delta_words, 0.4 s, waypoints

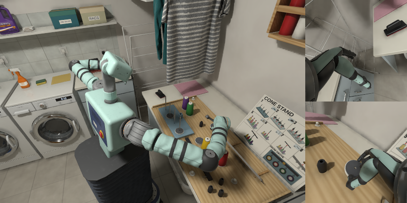R 362 809 770, -26 91 33, 79 0 62, 32, tips 13 8 93, 13 69 92, 5 37 59. L -244 702 1246, 0 100 0, -54 0 -84, 81, tips 13 10 103, 18 -89 104, 3 -90 105. Base. Camera 861, -3 60 80, 100 6 0

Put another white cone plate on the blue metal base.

R left 34 up 38 away 23 cw 2 close 15t500510499i501491498m500500499 L right 0t500500500
